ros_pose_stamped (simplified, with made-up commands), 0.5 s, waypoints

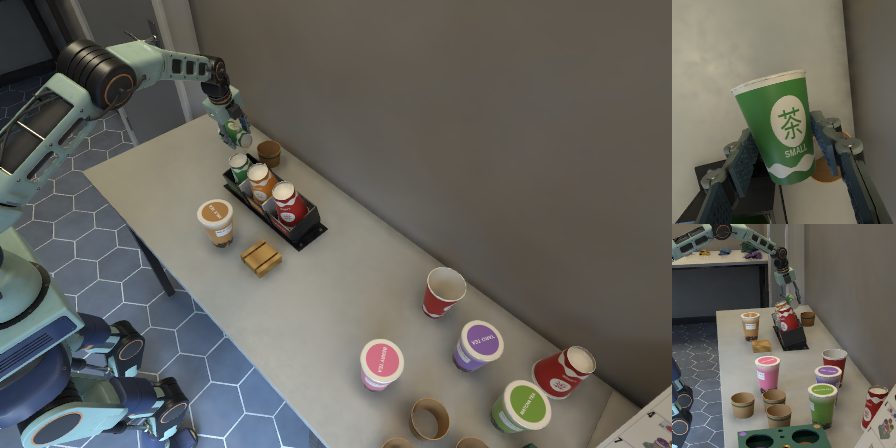R 715 221 113, 26 11 -96, 96 10 28, 57. Base. Camera 175 -659 915, 49 40 -78, 69 -72 6
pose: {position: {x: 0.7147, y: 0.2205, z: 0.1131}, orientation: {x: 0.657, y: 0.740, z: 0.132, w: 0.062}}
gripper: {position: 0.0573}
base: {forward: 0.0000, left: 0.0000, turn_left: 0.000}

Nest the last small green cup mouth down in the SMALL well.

pose: {position: {x: 0.6658, y: 0.1712, z: 0.2096}, orientation: {x: 0.607, y: 0.734, z: -0.014, w: 0.306}}
gripper: {position: 0.0567}
base: {forward: -0.0001, left: 0.0001, turn_left: 0.000}
